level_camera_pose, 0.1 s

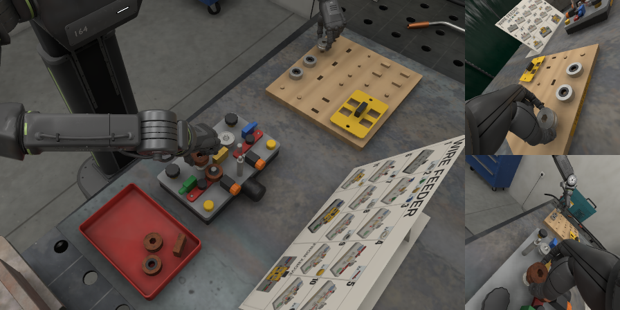R -73 681 480, 0 100 -1, 65 0 76, 22, tips 13 16 104, 12 63 106, 5 37 54, -8 34 49, -18 34 44. L 259 720 899, 0 100 0, -32 0 95, 22, tips 13 -15 104, 13 -62 105, 5 -37 54, -8 -34 49, -18 -33 45. Base. Camera 778, 0 82 58, 100 0 0
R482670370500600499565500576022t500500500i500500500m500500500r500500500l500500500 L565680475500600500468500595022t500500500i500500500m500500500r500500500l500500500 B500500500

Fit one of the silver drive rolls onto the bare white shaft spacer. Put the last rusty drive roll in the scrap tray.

R481666369500600500568500574007t500510498i501490498m500501499r500500499l500500498 L560677468500600500474500597007t500488498i502512498m500499499r500499499l500499499
